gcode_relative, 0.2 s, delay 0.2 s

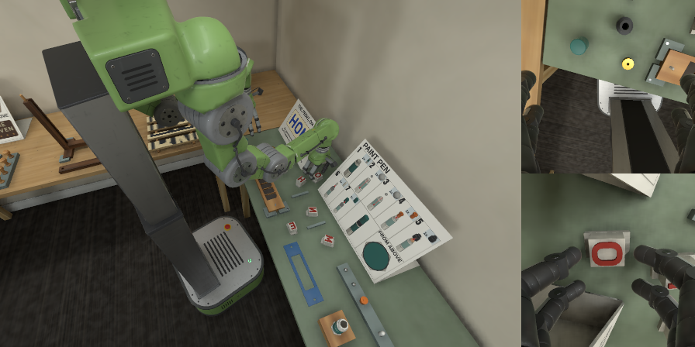R 525 -132 38, 0 0 -100, -100 -5 0, 47, tips 18 -32 146, 18 31 146, -18 31 147, -18 -31 147. L 352 163 206, 0 0 -100, 0 -100 0, 126, tips 18 74 147, 18 -74 147, -18 -74 147, -18 74 147. Base. Camera -75 -590 920, 35 52 -78, 82 -57 -1

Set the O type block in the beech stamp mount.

T1 G91 G1 X0.0 Y0.3 Z-0.8 A0.0 B0.0 C0.0 S33.4
T1 M100 (thumb) 0.0 4.5 0.0
T1 M100 (index) 0.0 -3.3 0.0
T1 M100 (middle) 0.0 -2.5 0.0
T1 M100 (ring) 0.0 2.5 0.0
